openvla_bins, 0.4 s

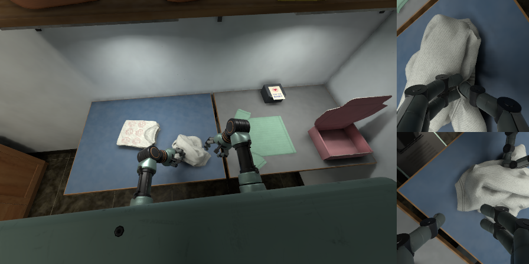R 79 98 797, -32 49 81, -79 -61 6, 50, tips 0 -34 145, 12 33 146, -12 33 146. L -92 141 846, 48 18 86, -28 96 -4, 0, tips 0 4 142, 12 -8 144, -12 -8 144. Base. Camera 1630, 0 -49 -87

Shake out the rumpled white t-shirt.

128 128 128 128 128 128 101 128 128 128 128 128 128 128 128 128 127 113 105 136 131 128 0 128 128 128 128 128 128 128 128 128 128 128 128
